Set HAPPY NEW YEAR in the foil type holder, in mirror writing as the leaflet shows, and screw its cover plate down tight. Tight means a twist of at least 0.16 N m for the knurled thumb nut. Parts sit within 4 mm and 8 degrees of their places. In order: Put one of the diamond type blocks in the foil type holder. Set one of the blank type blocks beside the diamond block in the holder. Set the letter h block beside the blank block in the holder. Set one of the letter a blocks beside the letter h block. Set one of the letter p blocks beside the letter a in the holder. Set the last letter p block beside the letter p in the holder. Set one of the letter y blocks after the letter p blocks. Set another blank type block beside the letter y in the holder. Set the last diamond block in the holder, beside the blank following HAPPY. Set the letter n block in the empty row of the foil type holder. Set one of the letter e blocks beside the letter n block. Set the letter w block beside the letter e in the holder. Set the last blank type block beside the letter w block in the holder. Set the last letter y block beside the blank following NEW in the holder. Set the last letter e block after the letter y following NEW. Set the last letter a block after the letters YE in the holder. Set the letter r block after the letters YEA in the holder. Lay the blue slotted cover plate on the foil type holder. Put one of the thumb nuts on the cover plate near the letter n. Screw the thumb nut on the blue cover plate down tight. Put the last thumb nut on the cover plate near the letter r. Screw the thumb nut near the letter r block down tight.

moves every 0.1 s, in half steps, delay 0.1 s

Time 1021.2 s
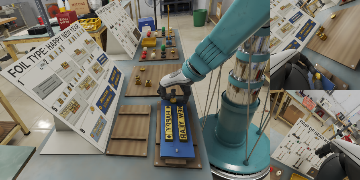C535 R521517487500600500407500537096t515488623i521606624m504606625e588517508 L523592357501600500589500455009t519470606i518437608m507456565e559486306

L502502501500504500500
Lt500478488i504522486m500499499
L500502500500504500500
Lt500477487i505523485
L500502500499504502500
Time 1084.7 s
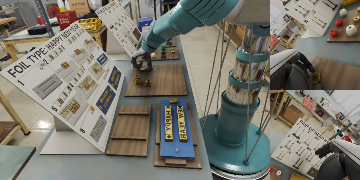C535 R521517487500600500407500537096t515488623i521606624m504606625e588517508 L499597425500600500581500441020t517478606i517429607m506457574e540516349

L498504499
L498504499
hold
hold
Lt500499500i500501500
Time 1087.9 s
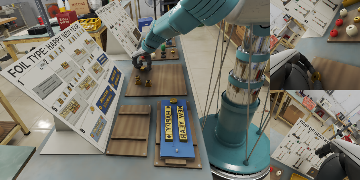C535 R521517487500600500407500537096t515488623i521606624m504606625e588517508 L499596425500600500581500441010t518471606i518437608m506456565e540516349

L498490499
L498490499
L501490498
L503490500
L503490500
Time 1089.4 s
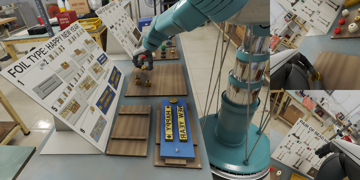C535 R521517487500600500407500537096t515488623i521606624m504606625e588517508 L500592417500600500581500441010t518471606i518437608m506456565e541512340

L502502474500498500500
L504500475
L505500474500498500500
L505500474500496500500
L505500476498496499500
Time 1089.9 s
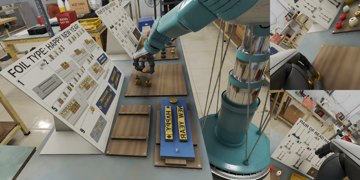C535 R521517487500600500407500537096t515488623i521606624m504606625e588517508 L501592409500600500582500442010t518471606i518437608m506456565e544510333

L505498476498496499500
L502498477500494500500
L502498474500494500500
L504498475500494500500
L505498476500494500500
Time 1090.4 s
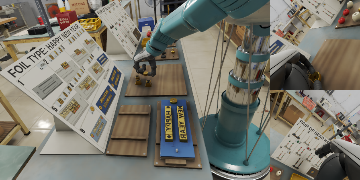C535 R521517487500600500407500537096t515488623i521606624m504606625e588517508 L502592403500600500584500446010t518471606i518437608m506456565e545509330

L505498476500492500500e504488485
L504498478500492500500
L502498477500492500500
L505500476500492500500
L504498478500492500500t500499500i501505498m500500499
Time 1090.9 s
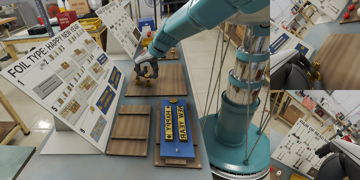C535 R521517487500600500407500537096t515488623i521606624m504606625e588517508 L503591397500600500588500452010t518471606i518437608m506456565e547506326

L505498476500492500500
L504498475500492500500
L504498475500492500500
L505498476500490500500
L504498478500490500500
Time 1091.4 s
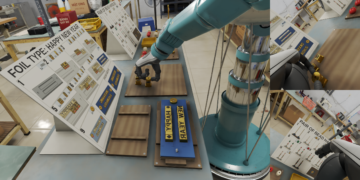C535 R521517487500600500407500537096t515488623i521606624m504606625e588517508 L505591391500600500591500459010t518471607i518437608m506456564e550505322

L504500478500492500500
L502498477500492500500
L502498477500492500500
L504498475500490500500
L504498475500490500500
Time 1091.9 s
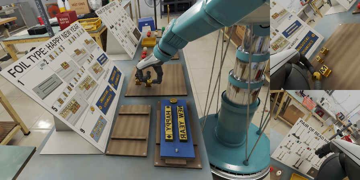C535 R521517487500600500407500537096t515488623i521606624m504606625e588517508 L506590384500600500594500467010t518471607i518437608m506456564e552502318

L504498475500492500500
L504498478500492500500
L505498476500492500500
L504500478500492500500
L503500482500494500500
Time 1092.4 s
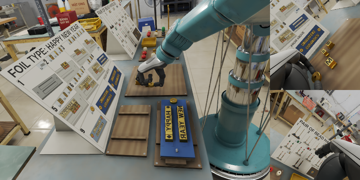C535 R521517487500600500407500537096t515488623i521606624m504606625e588517508 L507590377500600500597500475010t518471607i518437608m506456564e554500315

L504500485498494499500
L502498487
L500498490500498500500
hold
L500500497500498500500
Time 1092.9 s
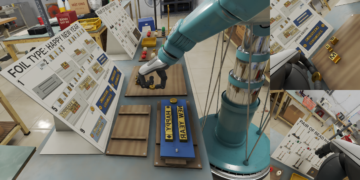C535 R521517487500600500407500537096t515488623i521606624m504606625e588517508 L507589374500600500598500478010t518471607i518437608m506456564e555499314

hold
hold
hold
L501500498
L502500497
L500500493500498500500
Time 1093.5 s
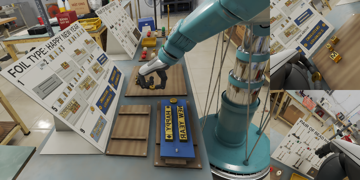C535 R521517487500600500407500537096t515488623i521606624m504606625e588517508 L507589374500600500598500479010t518471607i518437608m506456564e555499314

L500500490500496500500
L504498485500496500500
L504498481500496500500
L504500478500494500500
L505502476500494500500
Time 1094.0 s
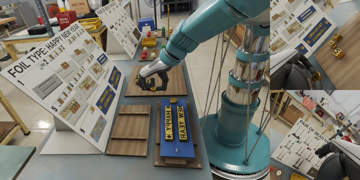C535 R521517487500600500407500537096t515488623i521606624m504606625e588517508 L508589369500600500599500483010t518471607i518437608m506456564e556497312

L505502476500494500500
L504498478500494500500
L504498478500496500500
L504500478500496500500
L504498475500496500500
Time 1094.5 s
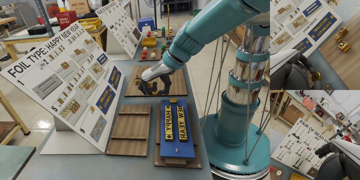C535 R521517487500600500407500537096t515488623i521606624m504606625e588517508 L509589363500600500599500488010t518471607i518437608m506456564e558494310

L505498474
L504500475500498500500
L502500477
L504500475500498500500
L504500475
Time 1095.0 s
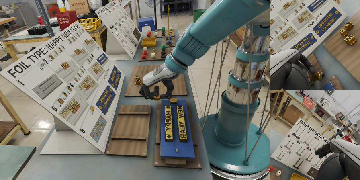C535 R521517487500600500407500537096t515488623i521606624m504606625e588517508 L510589357500600500599500490010t518471607i518437608m506456564e559490308

L502500474
L502502474
L504502475
L504500478
L506498479
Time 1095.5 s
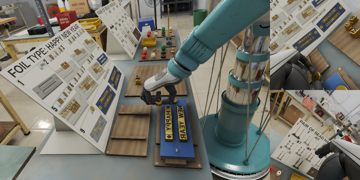C535 R521517487500600500407500537096t515488623i521606624m504606625e588517508 L511589350500600500600500490010t518471607i518437608m506456564e559486306

L504498478
L505500476
L506500475
L505500476
L504500478
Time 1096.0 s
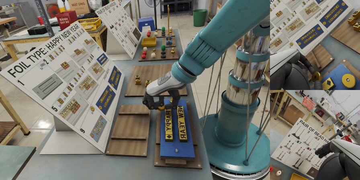C535 R521517487500600500407500537096t515488623i521606624m504606625e588517508 L512589345500600500600500490010t518471607i518437608m506456564e560484305

L504500475
L502500474
L502500474
L504500475
L505500476
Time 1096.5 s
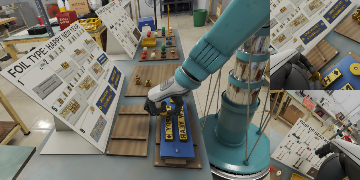C535 R521517487500600500407500537096t515488623i521606624m504606625e588517508 L513589338500600500600500490010t518471607i518437608m506456564e560481304

L507500478
L505498476
L505500474
L503500472
L504500475t500498498
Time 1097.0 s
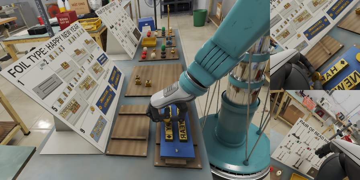C535 R521517487500600500407500537096t515488623i521606624m504606625e588517508 L514589331500600500599500490010t518471607i518437608m506456564e560477303

L505500476
L505502476
L505502476
L504500478
L504498475
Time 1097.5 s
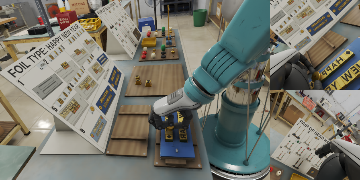C535 R521517487500600500407500537096t515488623i521606624m504606625e588517508 L516589324500600500600500490010t518471606i518437608m506456564e561475302

L504498475
L504500475
L504500475
L504500475
L504498475
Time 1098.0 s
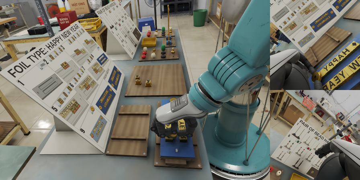C535 R521517487500600500407500537096t515488623i521606624m504606625e588517508 L517589318500600500599500490010t518471606i518437608m506456564e561474302

L504498475
L504500475
L504502475
L504504478
L503504482
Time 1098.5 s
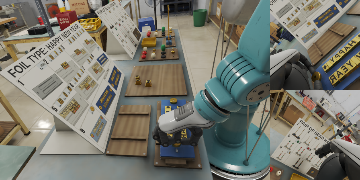C535 R521517487500600500407500537096t515488623i521606624m504606625e588517508 L517589312500600500599500490010t518471606i518437608m506456564e561473302

L503506490
hold
L500504500
hold
L500502500
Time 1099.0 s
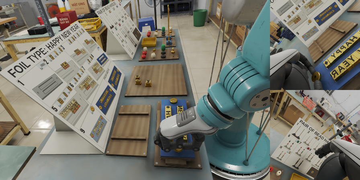C535 R521517487500600500407500537096t515488623i521606624m504606625e588517508 L518591310500600500600500490010t518471606i518437608m506456564e561474302

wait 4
L500502500
L497502500
L497502500
L499502502
hold
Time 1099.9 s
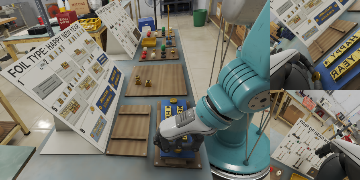C535 R521517487500600500407500537096t515488623i521606624m504606625e588517508 L518591310500600500600500490010t518471606i518437608m506456564e561475302

hold
hold
L500502500
hold
L498502499
L498502499
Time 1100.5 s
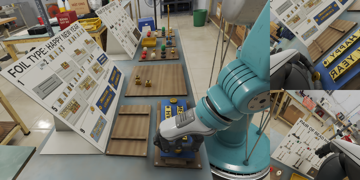C535 R521517487500600500407500537096t515488623i521606624m504606625e588517508 L517592310500600500600500490010t518471606i518437608m506456564e562475302

hold
L500502500
hold
L499502502
L499502502
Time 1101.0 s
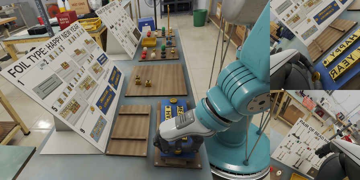C535 R521517487500600500407500537096t515488623i521606624m504606625e588517508 L517592310500600500600500490010t518471606i518437608m506456564e562476302

L500502500
L500502500
L500502500
L500502500
L500502500
L500504500
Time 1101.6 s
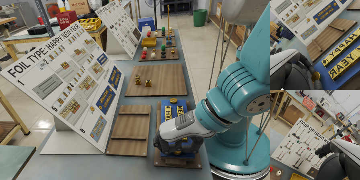C535 R521517487500600500407500537096t515488623i521606624m504606625e588517508 L517593310500600500600500490010t518471606i518437608m506456564e562477302

hold
L500498500
L500498500
hold
hold
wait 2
